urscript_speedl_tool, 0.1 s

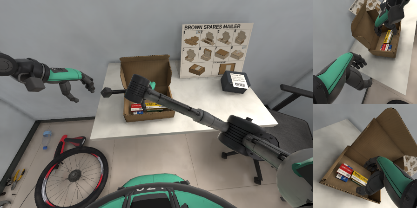R -48 425 339, 10 99 6, -3 -5 100, 70, tips 15 4 125, 21 89 126, 4 89 126, -12 90 121, -27 89 109. L -281 356 308, 0 100 0, -59 0 -80, 50, tips 15 -15 124, 21 -79 125, 4 -79 125, -13 -80 122, -27 -82 109. Base. Head -5 48. Camera 535, 1 80 59, 100 -1 0

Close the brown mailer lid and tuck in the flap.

speedl(in_tool([-0.254, -0.033, -0.003, -0.11, 0.24, -0.06]), a=5) # right
rq_move(69) # right
set_thumb([0.000, 0.000, 0.000]) # right
set_index([0.000, 0.000, 0.000]) # right
set_middle([0.000, 0.000, 0.000]) # right
set_ring([0.000, 0.000, 0.000]) # right
set_little([0.000, 0.000, 0.000]) # right
speedl(in_tool([0.126, -0.072, -0.204, -0.02, 0.00, -0.83]), a=5) # left
rq_move(122) # left
set_thumb([0.000, 0.000, 0.000]) # left
set_index([0.000, 0.000, 0.000]) # left
set_middle([0.000, 0.000, 0.000]) # left
set_ring([0.000, 0.000, 0.000]) # left
set_little([0.000, 0.000, 0.000]) # left
set_base([0.000, 0.000, 0.00])
set_head([0.00, 0.00])
